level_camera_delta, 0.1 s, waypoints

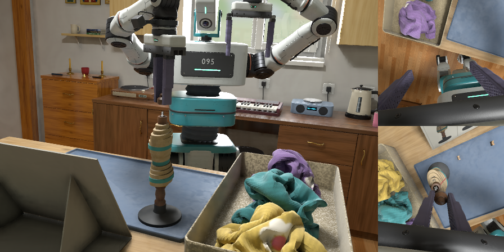R -63 173 933, 0 100 0, -61 0 80, 29. L 207 59 1254, 0 100 0, -100 0 -8, 128. Base. Camera 514, 1 25 97, 100 -4 0

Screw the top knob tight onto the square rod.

R499505489501500500490 L500500500 B500500500
